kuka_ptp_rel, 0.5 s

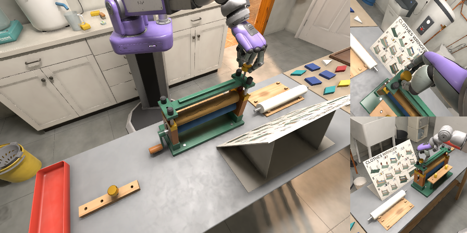R joints -45 101 83 -4 -64 6, 522 472 276, 0 0 -100, 77 63 0, 24, tips 15 28 122, 24 67 123, 6 67 123, -8 28 64, -17 31 57. Torso joints 654. Base. Camera 991 240 586, -65 -4 -76, 2 100 -7

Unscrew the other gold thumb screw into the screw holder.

PTP_REL {A1 4.06, A2 -0.20, A3 13.2, A4 16.48, A5 -2.57, A6 -27.08}
GRIP(9.4)
SET_thumb({thumb_x 0.2, thumb_y -4.6, thumb_z 2.5})
SET_index({index_x -0.3, index_y 2.2, index_z 0.3})
SET_middle({middle_x 0.5, middle_y 2.6, middle_z 1.4})
